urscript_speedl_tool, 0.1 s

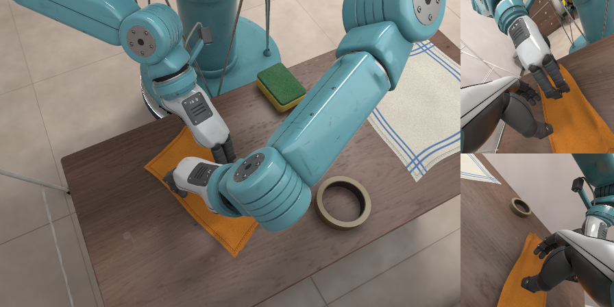R -33 538 286, -1 100 0, 59 1 -81, 54, tips 15 12 125, 21 81 125, 4 82 125. L -41 536 199, 0 100 -1, 86 0 -51, 54, tips 15 -12 125, 21 -82 126, 4 -81 125. Camera 1099, 0 89 46, 100 0 0

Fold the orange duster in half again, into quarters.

speedl(in_tool([0.012, 0.074, 0.022, 0.01, -0.01, -0.66]), a=5) # right
rq_move(109) # right
set_thumb([0.000, 0.000, 0.000]) # right
set_index([0.000, 0.000, 0.000]) # right
set_middle([0.000, 0.000, 0.000]) # right
speedl(in_tool([0.014, -0.070, 0.021, -0.01, 0.03, 0.62]), a=5) # left
rq_move(110) # left
set_thumb([0.000, 0.000, 0.000]) # left
set_index([0.000, 0.000, 0.000]) # left
set_middle([0.000, 0.000, 0.000]) # left
